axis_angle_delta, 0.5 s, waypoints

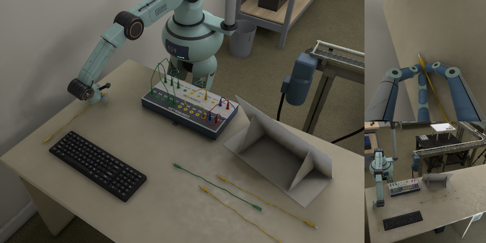R 500 -184 11, -60 -29 -75, 67 32 -67, 13, tips 0 -16 146, 13 0 144, -14 0 144. Base. Camera 1336 882 1147, -58 -39 -71, -56 83 0

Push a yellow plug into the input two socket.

position: -0.3 -0.1 -0.9; rotation: 0.49 0.87 -0.09 0.3; gripper: 0.6; thumb: 0.0 0.0 0.0; index: -2.0 -0.4 -1.2; middle: 2.1 -0.5 -1.2
base: 0.0 0.0 0.0
